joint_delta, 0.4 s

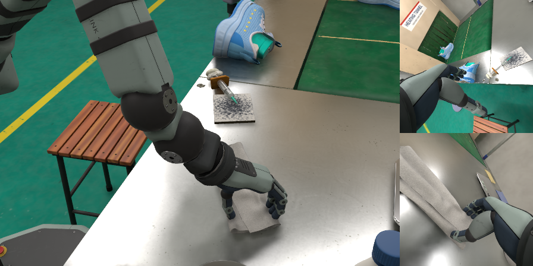R joints 143 29 -48 116 -35 15 -35, 406 -496 14, 5 -2 -100, 97 -25 6, 52, tips 13 7 104, 18 71 105, 3 72 105, -10 72 102. L joints 160 -5 60 105 51 -24 19, 434 -49 236, 0 0 -100, -100 0 0, 81, tips 13 10 103, 18 -89 104, 3 -89 105, -11 -90 102. Torso joints 629. Camera 130 -946 543, 32 75 -58, 90 -43 -5

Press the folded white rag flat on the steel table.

R502503495507495505491486t500510500i500494500m500496500r500492500 L500499500499500500500500
